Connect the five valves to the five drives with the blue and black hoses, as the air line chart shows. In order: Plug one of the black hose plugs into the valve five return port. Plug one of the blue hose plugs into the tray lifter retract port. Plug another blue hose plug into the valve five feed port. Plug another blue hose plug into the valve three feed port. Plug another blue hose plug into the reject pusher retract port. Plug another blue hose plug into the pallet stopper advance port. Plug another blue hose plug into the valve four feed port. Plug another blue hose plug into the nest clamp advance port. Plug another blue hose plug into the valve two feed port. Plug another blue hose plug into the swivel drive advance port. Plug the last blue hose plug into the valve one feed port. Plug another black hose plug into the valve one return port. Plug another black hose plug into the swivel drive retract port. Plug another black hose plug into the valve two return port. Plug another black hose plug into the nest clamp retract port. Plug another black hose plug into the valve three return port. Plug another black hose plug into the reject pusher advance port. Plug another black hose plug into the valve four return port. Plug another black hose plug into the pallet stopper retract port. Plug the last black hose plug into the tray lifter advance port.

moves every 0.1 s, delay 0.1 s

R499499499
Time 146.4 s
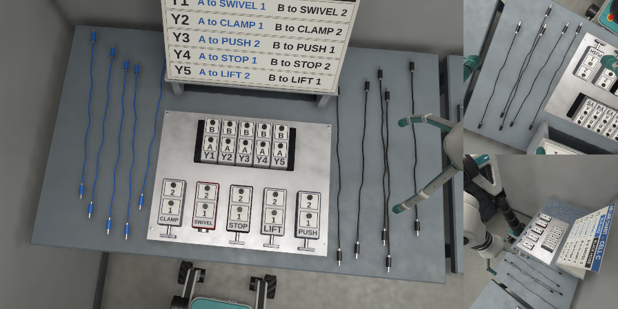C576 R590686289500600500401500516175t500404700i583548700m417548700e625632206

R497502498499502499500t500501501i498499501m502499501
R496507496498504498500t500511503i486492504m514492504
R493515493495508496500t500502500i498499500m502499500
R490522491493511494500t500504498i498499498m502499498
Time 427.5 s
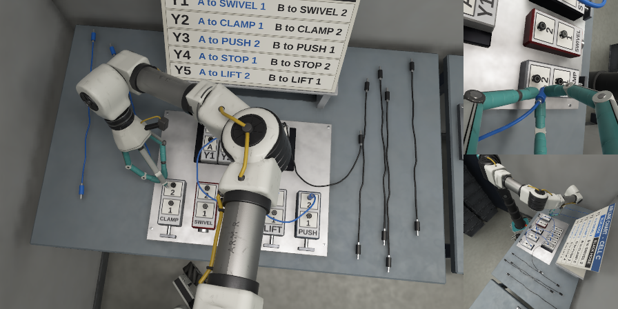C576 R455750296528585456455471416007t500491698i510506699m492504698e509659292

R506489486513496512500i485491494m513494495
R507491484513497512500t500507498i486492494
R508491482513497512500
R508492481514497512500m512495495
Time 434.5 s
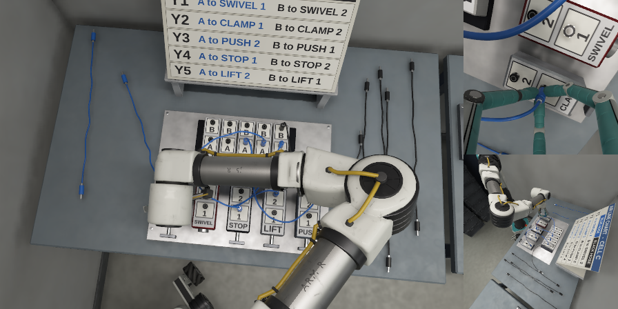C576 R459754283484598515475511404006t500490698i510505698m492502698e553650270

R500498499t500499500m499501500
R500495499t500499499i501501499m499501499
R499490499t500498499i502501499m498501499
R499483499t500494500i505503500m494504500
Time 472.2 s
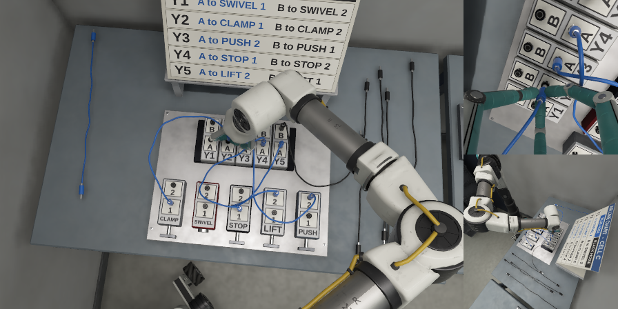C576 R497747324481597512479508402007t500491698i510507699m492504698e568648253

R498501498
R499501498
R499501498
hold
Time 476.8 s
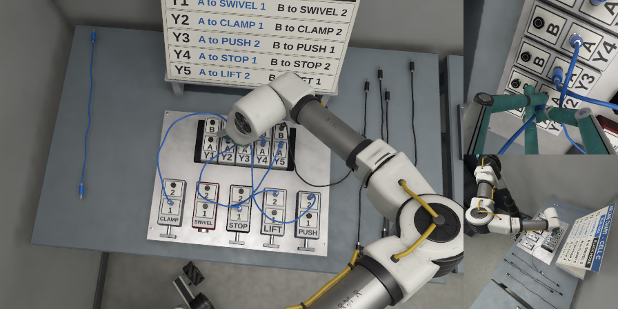C576 R499752325483598513479509403026t500507693i470495682m506480691e568647254

R490497495t500518491i498487497m527501487
Rt500510496i500487498m517504494
Rt500504500i507490503m511507500
Rt500508498i503488500m515505496
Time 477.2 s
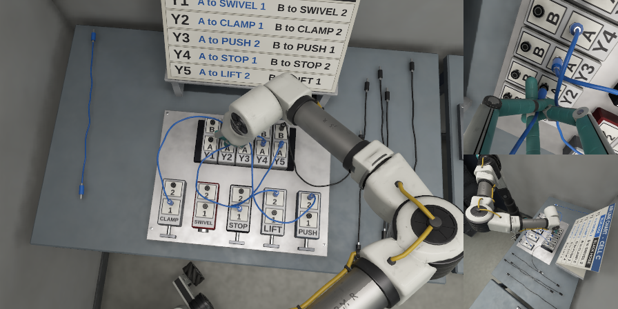C576 R496751323481598512479508402038t500518690i469496683m515478686e567648254

Rt500511494i498485495m520501490
Rt500513492i495483492m523499487
Ri495483493
Rm521500489
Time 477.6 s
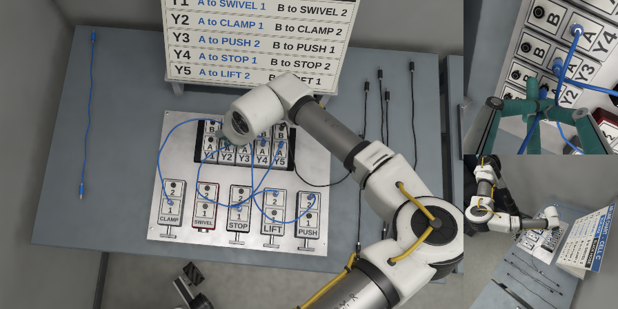C576 R496751324481597512479508402038t500519691i468496684m516479688e567648254

Rt500507496i503487499m515504494
Rt500504498i504492501m510502496
Rt500501500i508494503m507506499
Rt500487505i521502510m493514506
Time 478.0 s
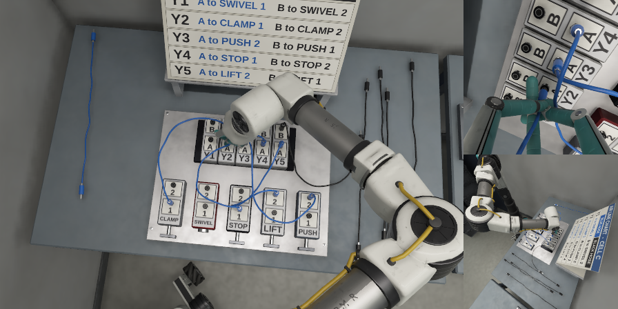C576 R496751324481597512479508402040t500519690i467496684m516478688e567648254

Rt500473508i536511514m477523510
Rt500472508i539513514m474525510
Rt500468509i544513513m473529510
Rt500466510i533508511m476535511
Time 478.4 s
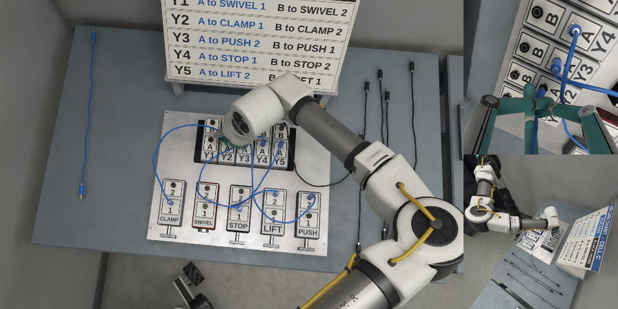C576 R496750323481597511479507402024t500513691i478503689m503479690e567648254

Rt500473508i528505510m476540512
Rt500474508i526504510m475544513
Rt500471509m478546512
Rt500471509m504505500
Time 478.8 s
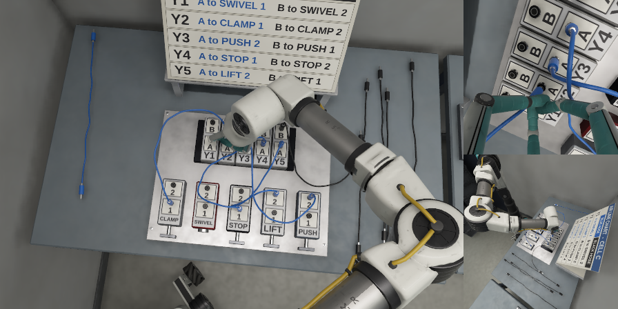C576 R496750322481597511479507402017t500506692i487507691m478511701e568648253

Rt500462509i524504507m508489497
Rt500460509i522502506m509487497
Rt500460509i514498502m504493498
Ri505498501
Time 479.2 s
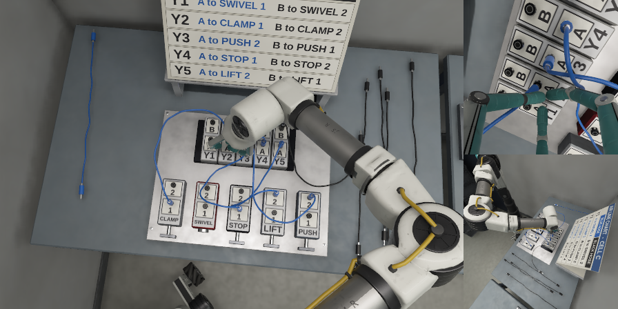C576 R496750320481598511480507402012t500500694i511511699m482512700e568648253

Rt500462509
hold
hold
hold
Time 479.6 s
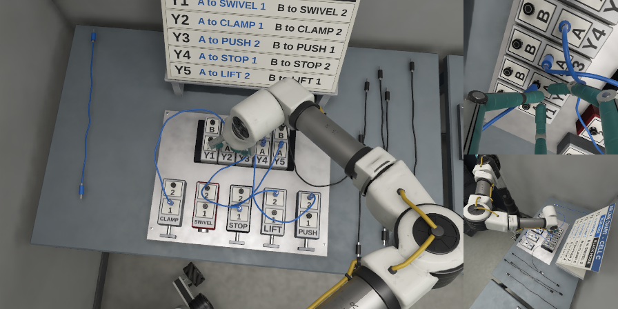C576 R496750320481598511480507402012t500498694i515509700m484509699e568648253

hold
hold
hold
R500502504t500482508i496498500m502499500
